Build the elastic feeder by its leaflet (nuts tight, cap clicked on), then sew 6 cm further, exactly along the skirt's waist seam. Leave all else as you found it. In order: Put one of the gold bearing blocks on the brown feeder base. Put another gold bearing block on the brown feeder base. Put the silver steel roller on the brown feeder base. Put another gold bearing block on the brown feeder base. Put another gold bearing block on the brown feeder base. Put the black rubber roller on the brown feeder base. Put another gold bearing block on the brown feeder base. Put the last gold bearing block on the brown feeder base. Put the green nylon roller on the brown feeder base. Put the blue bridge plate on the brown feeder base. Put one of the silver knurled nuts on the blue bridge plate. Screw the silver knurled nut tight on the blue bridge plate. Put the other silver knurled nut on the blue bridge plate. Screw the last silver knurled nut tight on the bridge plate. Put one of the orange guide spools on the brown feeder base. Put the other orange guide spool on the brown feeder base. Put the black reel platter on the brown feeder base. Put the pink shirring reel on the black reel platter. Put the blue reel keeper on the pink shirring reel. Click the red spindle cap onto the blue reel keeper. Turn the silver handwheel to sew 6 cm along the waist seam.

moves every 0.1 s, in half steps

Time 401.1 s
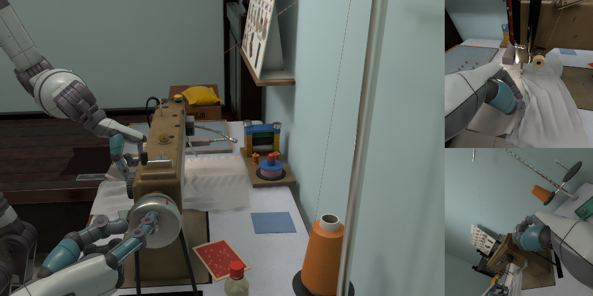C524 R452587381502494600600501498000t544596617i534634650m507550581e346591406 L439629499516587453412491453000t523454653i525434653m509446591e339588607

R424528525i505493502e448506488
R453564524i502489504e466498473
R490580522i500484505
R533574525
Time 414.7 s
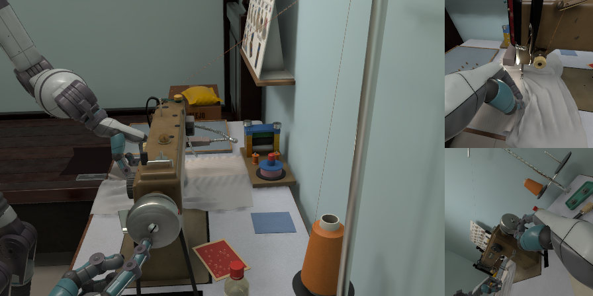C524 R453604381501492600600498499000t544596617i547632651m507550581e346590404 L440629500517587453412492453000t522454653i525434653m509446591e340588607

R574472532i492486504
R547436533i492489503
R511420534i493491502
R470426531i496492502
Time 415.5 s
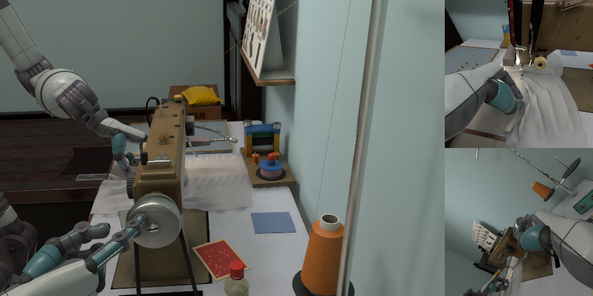C524 R445592382500494600600500500000t544595617i541644646m507550581e339592406 L440629500517587453412491453000t522454653i525435653m509446591e340588607

R490582520i499481507 L499508504
R533574523i495480507 L501508504
R563550525i493480507
R577510529i491481506
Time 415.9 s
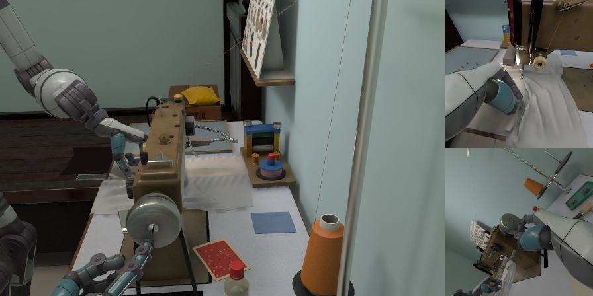C524 R453604381500492600600498499000t544596617i545633651m507550581e346590404 L440629500517587453412492453000t522454653i525434653m509446591e340588607

R573472531i491485504
R545436534i493487503
R509420535i495490502
R469426533i499493502
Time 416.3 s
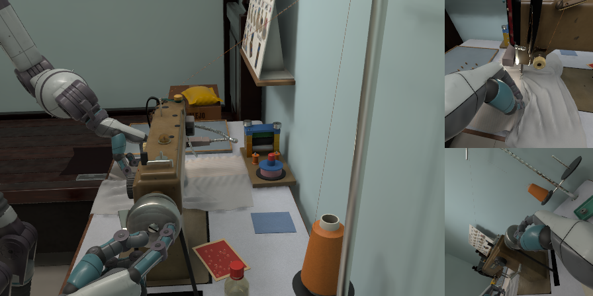C524 R460592382501493600600501499000t544596617i533633651m507550581e351588403 L440629499516587453412491453000t522454653i525435653m509446591e340588607

R433450526i502491502
R415488524i504488504e451516510
R420526520i504483506e461512509 L497508505
R453562522i501482506
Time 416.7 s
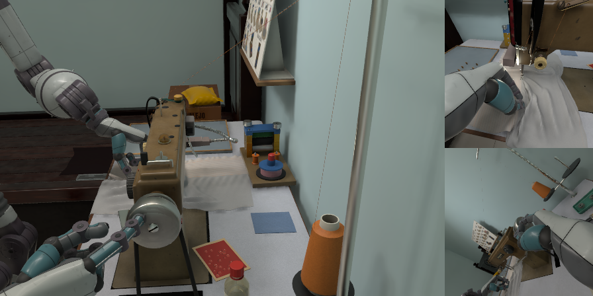C524 R445592382501494600600500499000t544596617i541644646m507550581e339592406 L440629500517587453412491453000t522454653i525434653m509446591e340588607

R489580523i499480507
R531574523i495480507
R563550525i494480507 L501508502
R577510529i493481506
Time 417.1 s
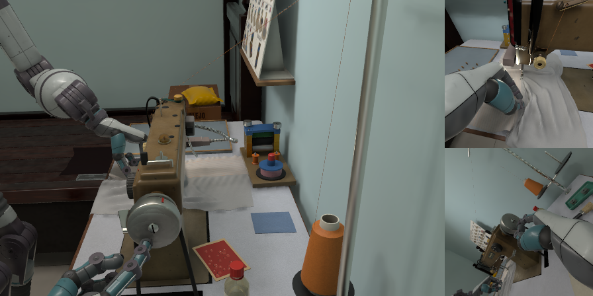C524 R452604381501492600600498499000t544596617i546632650m507550581e346590405 L440629500517587453412492453000t522454653i525434653m509446591e340588607

R574472532i493484505
R547436535i493487504
R512418536i494493503
R469422533 L498508507
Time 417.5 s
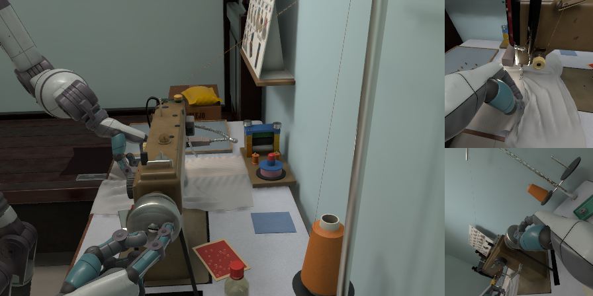C524 R460591382501493600600501499000t544596617i533633651m507550581e351589404 L440629499517587453412491453000t522454653i525435653m509446591e340588607

R437444527i499490503
R421488522i501488503 L498508507
R424528519i502486504
R450564521i502482506
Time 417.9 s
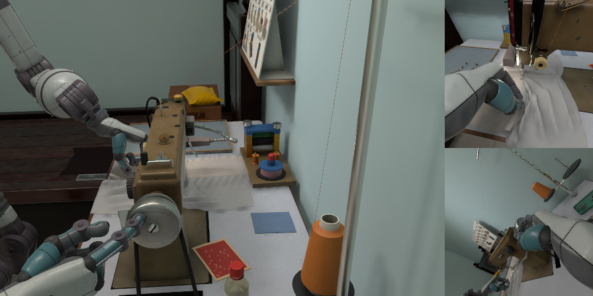C524 R445591382500494600600500500000t544596617i539643647m507550581e339592406 L440629500517587453412491453000t522454653i525434653m509446591e340588607

R486580521i501480507
R529572524i499480507
R562550528i495479507
R578510531i494482505
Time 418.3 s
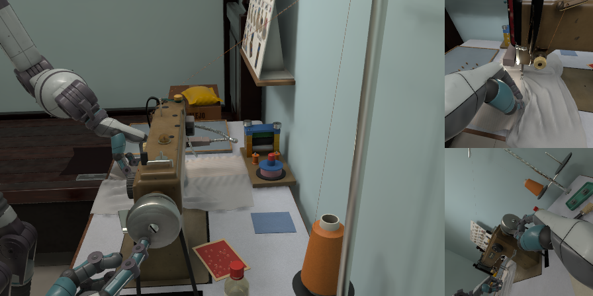C524 R452603381501492600600498499000t544596617i545631651m507550581e345590404 L440629500517587453412492453000t522454653i525434653m509446591e340588607

R576470534i492486504
R549436534i494490503
R513422534i496494502 L501510504
R470436531i500497501
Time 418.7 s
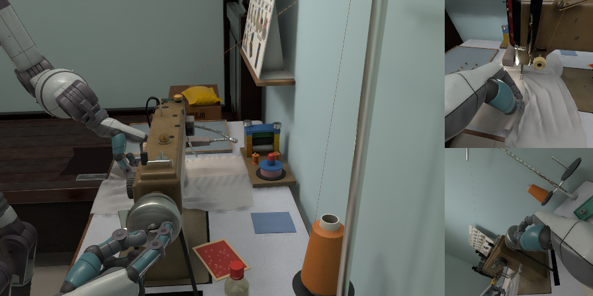C524 R460591381501493600600501499000t544596617i534631652m507550581e351589403 L441629499517587453412491453000t522454653i525435653m509446591e340588607

R446460528i501493502e470510506 L499508504
R459482524i502491503e487506504 Le505498503
R484492522
Ri502485505
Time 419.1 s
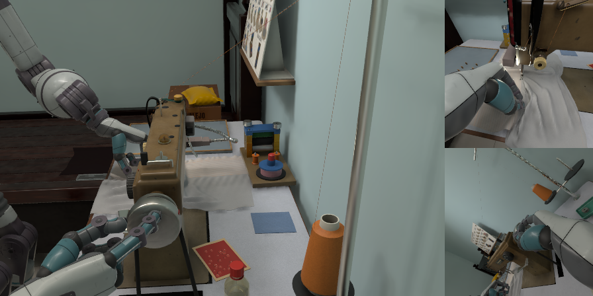C524 R453588382500494600600501500000t544596617i535640648m507550581e345591405 L441629500517587453412491453000t522454653i525435653m509446591e341588607

Ri502484505
R489500523i503483505
R463512521i503482505 L499508504
R443528519i503480506 L500508506
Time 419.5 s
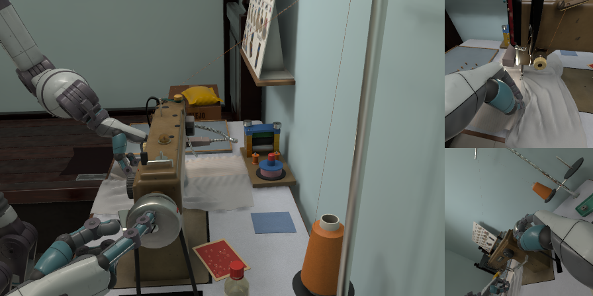C524 R449590382500494600600501500000t544596617i541642647m507550581e343591405 L441629500516587453412491453000t522454653i525435653m509446591e341588607

R455556517i502480507
R485574520i499480507
R527570523i497480507 L501508504
R559550527i492480507 L503508503
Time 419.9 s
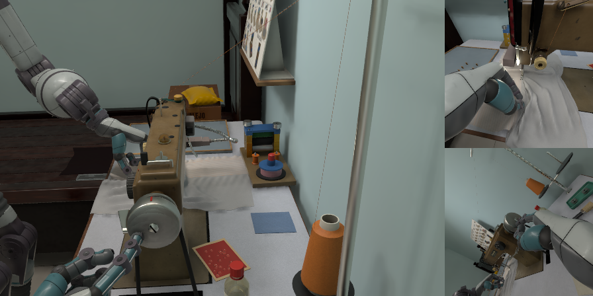C524 R449602381500492600600498500000t544596617i549633650m507550581e343591405 L440629500517587453412492453000t522454653i525434653m509446591e341588607

R575510530i489482506 L504508505
R572472533i489487504
R547440535i491489503
R512426536i495496501 L502508506
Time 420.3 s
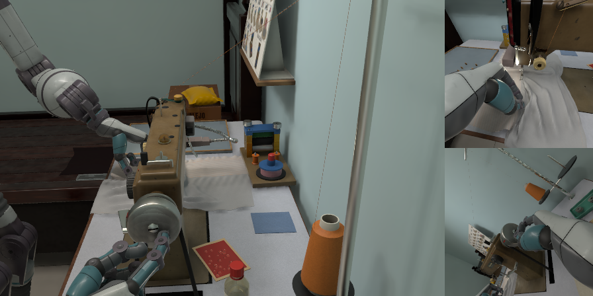C524 R460596381501492600600500499000t544596617i535625653m507550581e352588403 L441629500516587453412492453000t522454653i525435653m509446591e341588607

R471432533i499499500 L502508506
R438452529i501496501 L502508506
R422490524i504492503
R427528520i504485505 L499508504
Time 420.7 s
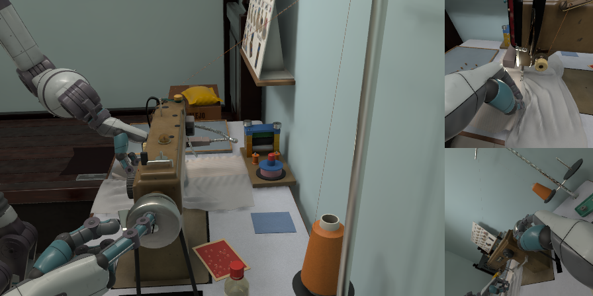C524 R449590382500494600600501500000t544596617i539644646m507550581e342591405 L442629500517587453412491453000t522454653i525435653m509446591e341588607

R453562518i502482506
R489576518i499482507 L501508504
R533568523i496481507
R564548527i495481507
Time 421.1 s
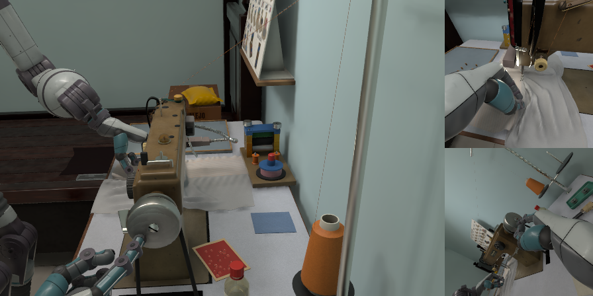C524 R449603381500492600600498500000t544596617i546636649m507550581e343591405 L442629500517587453412492453000t522454653i525434653m509446591e341588607

R578508531i491482506
R573468535
R545432536i491489503 L501508504
R508416535i495491502
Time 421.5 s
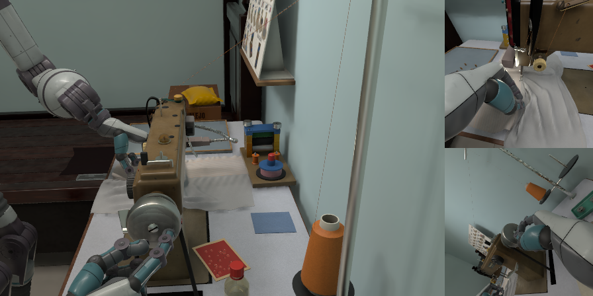C524 R461595382501492600600500499000t544596617i535631652m507550581e352588403 L442629500517587453412492453000t522454653i525435653m509446591e342588607

R466424532i499491502e479508507
R435450528i501492502
R422492526i502488504
R427532522i502484506
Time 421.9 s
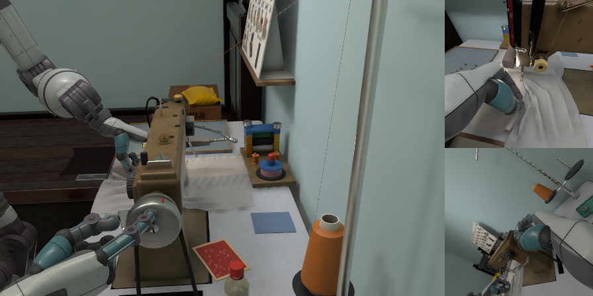C524 R449588383501494600600500499000t544596617i538645646m507550581e343592406 L442629500517587453412491453000t522454653i525435653m509446591e342588607

R454564520i501479508
R488580521i500477508
R530572526i497479508
R562548528i495479507 L501508504
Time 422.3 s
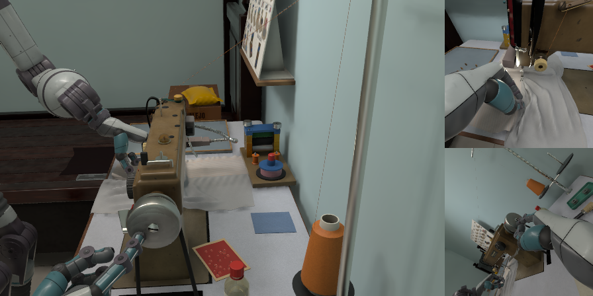C524 R449602382501492600600498499000t544596617i548636649m507550581e343592406 L442629500517587453412492453000t522454653i525433654m509446591e342588607

R578510531i490480506
R575472534i490484505
R546440537i491488503
R509424539i494489502
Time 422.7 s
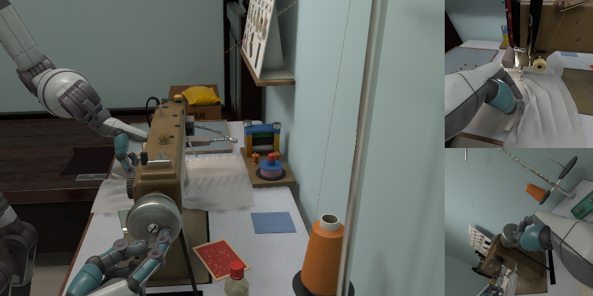C524 R460595381502492600600500498000t544596617i535626652m507550581e352589404 L442629500517587454412492453000t522454653i525434653m509446591e342588607

R468428538i498490502 L500510506
R439446533i501492502
R430490530i503490503 L498508507
R437526527i503486505
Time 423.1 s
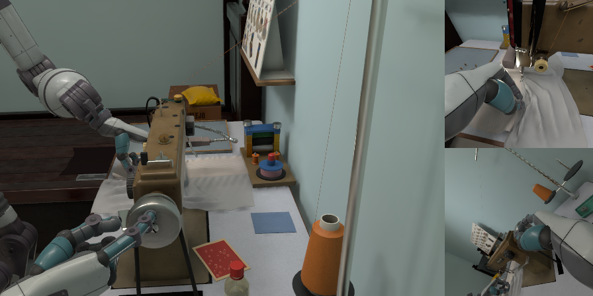C524 R450589383502494600600501498000t544596617i538643646m507550581e343592406 L442629500517587453412491453000t522454653i525435653m509446591e342588607

R462528525i502484506 L499508504
Ri501482507
Ri500480508
Ri499479508
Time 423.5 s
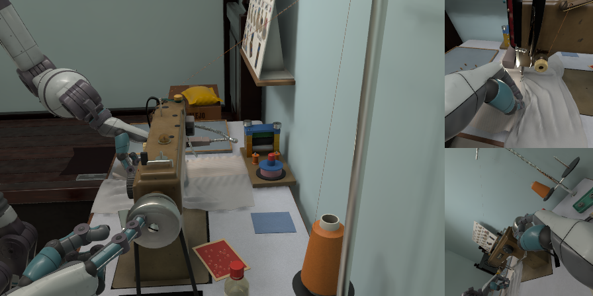C524 R447591382501493600600500499000t544596617i542644646m507550581e340593407 L442629500517587453412491453000t522454653i525435653m509446591e342588607

R496506525i497477508
R493534523i497476509
R497560524i495475509
R523570526i493474509
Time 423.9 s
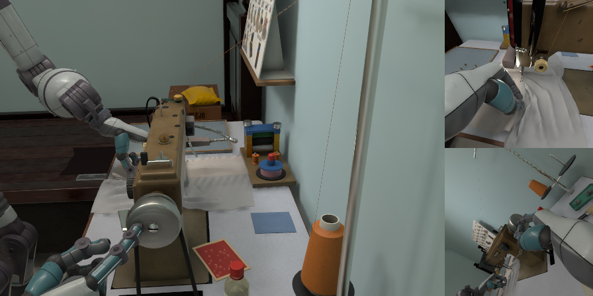C524 R447599382501492600600498499000t544596617i549639648m507550581e341592407 L442629500517587453412492453000t522454653i525434653m509446591e342588607

R554554529i490474508 L501508504
R573514531i489477507
R572474533i488481505
R547440535i489486503
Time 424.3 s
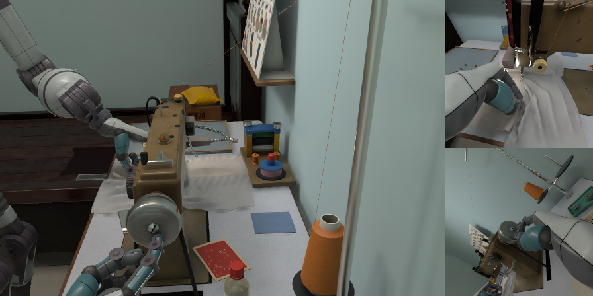C524 R460599380502491600600498498000t544596617i540620654m507550581e352589404 L443629500517587454412492453000t522454653i525434653m509446591e342588607

R511422539i492492501e511496501
R468426538i496494501
R435446534i501494501
R421490528i504489503
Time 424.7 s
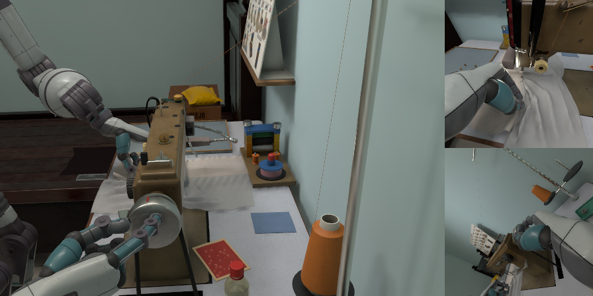C524 R452587382502494600600501498000t544596617i531638649m507550581e346591406 L443629500517587453412491453000t522454653i525435653m509446591e342588607

R423530523i505486504 L496508508
R453564522i503483505
R489580523i500480507
R532572525i497479507 L501506502
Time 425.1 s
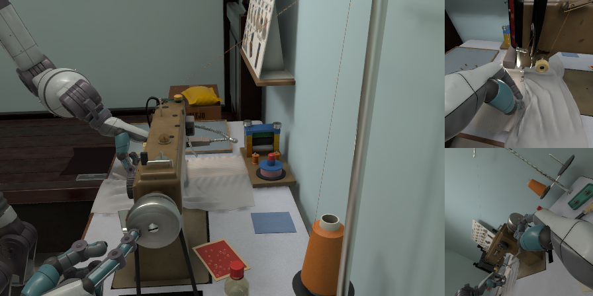C524 R446600382501493600600498499000t544596617i544638648m507550581e340592407 L442629501517587453412492453000t522454653i525434653m509446591e342587607

R564550527i494479507
R578510533i494482505
R573472537i494487503 L503508503
R546438537i494489503
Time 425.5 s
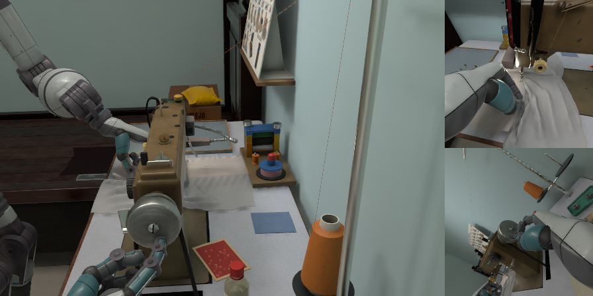C524 R460600381502492600600499498000t544596617i539624653m507550581e352589404 L443629500517587454412492453000t522454653i525434653m509446591e342588607

R510420537i495494501
R469424533i499495501
R438448529i500493502
R425496523i504488504
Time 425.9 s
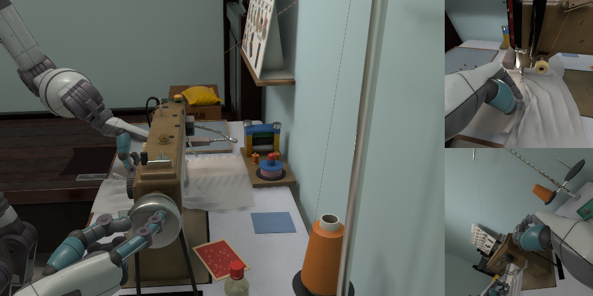C524 R453587382501494600600501499000t544596617i535642647m507550581e346591406 L443629501517587453412491453000t522454653i525435653m509446591e342588607

R433532520i504485506
R460530520i501483506 Lt500501500i499494502m500500502
R485512520i498481507 Li499493502
R496502520 L499508503i499492502
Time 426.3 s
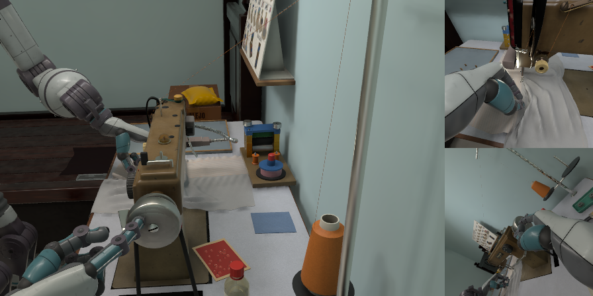C524 R446592382500493600600500500000t544596617i542643646m507550581e340592407 L443629501517587453412492453000t522455653i525434653m509446593e342588607

Ri497479507 Li499491502
Ri497478508 Li498490503
Ri496477508 Li498490503
Ri496476508 Li498489503
R496500518i496475508 L499506504
R497500503i495474508 L499496504i498489503
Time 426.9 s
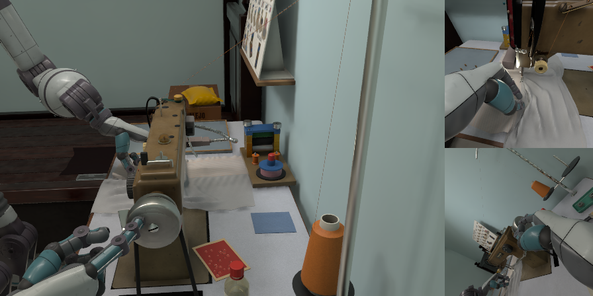C524 R446592382499493600600500501000t544596617i542641647m507550581e341592406 L443629500517587453412491453000t522455653i524429655m509446593e342588607

R495498485i495473508 L493484504t500502500i498487502
R489496468i496476506e509478451 L480470509t500506500i498487501e496494514
R481494456i497483503e500474443 L465462514t500509500i500495499e487488523
R468488441i501509498e480470433 L451462518t500511500i500497498e476486529
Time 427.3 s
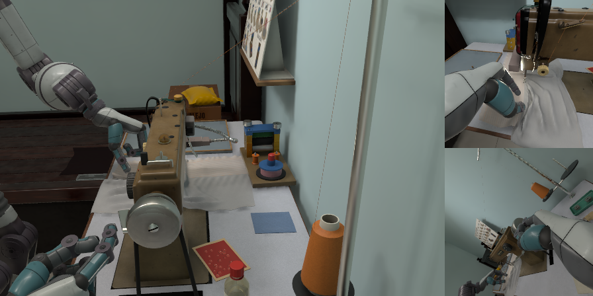C524 R443591374495494600600499505000t544596617i537613655m507550581e341589398 L437622503517587453412491453011t522462653i523416656m509446593e340587610

R458486436i502515497e469472439 L445466518t500511500i500497498e470486529
R459492446i502514497e474480454 L453474516t500511500i499493499e475490525
R468494462i502512497e478484465 L468482511
R485498482e484490478 L487492506
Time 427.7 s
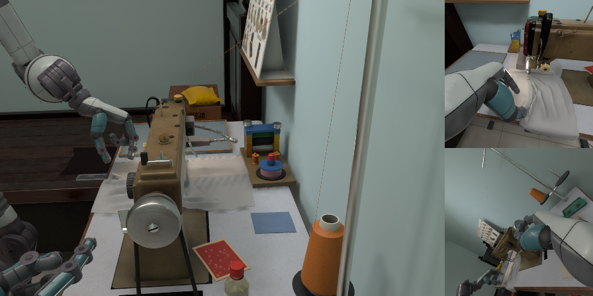C524 R435589363494495600600499506000t544596617i539634651m507550581e335584388 L429616506517587453412492453026t521474653i522410655m509446593e335584616

R496500495i501505498e495496491
R500502500 L500504500
hold
hold
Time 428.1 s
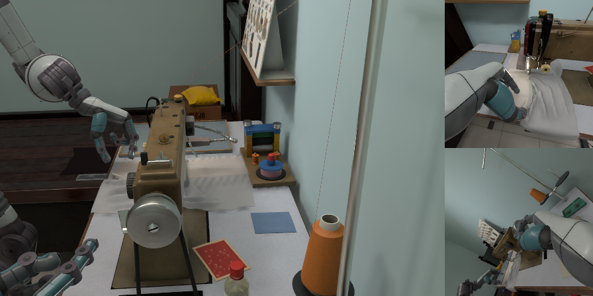C524 R435589363494495600600500506000t544596617i540636650m507550581e334584387 L429616506516587453412491453027t521475653i522409655m509446593e335584616

hold
R500502500 L498502501
hold
L498502501
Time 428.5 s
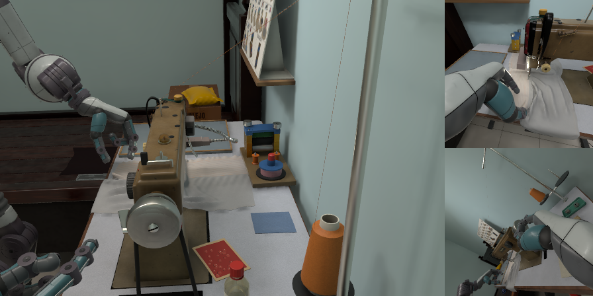C524 R435589363494495600600500506000t544596617i540636649m507550581e335584387 L428617506516587453412491453027t521475653i522409655m509446593e335584616

hold
hold
hold
hold
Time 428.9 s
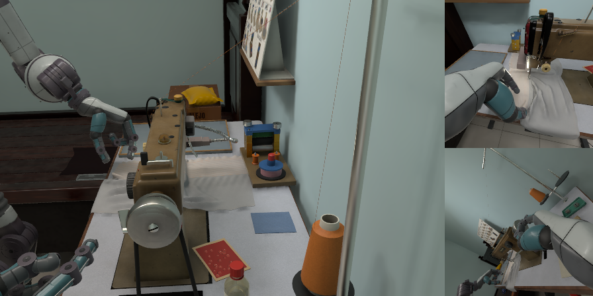C524 R435589363494495600600500506000t544596617i540636649m507550581e335584387 L428617506516587453412491453027t521475653i522409655m509446593e334584616

hold
hold
hold
hold
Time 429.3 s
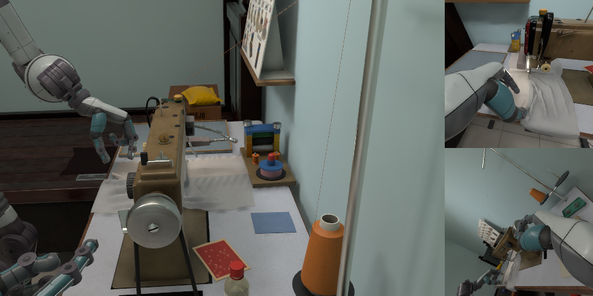C524 R435589363494495600600500506000t544596617i540636649m507550581e335584387 L428617506516587453412491453027t521475653i522409655m509446593e334584616

done
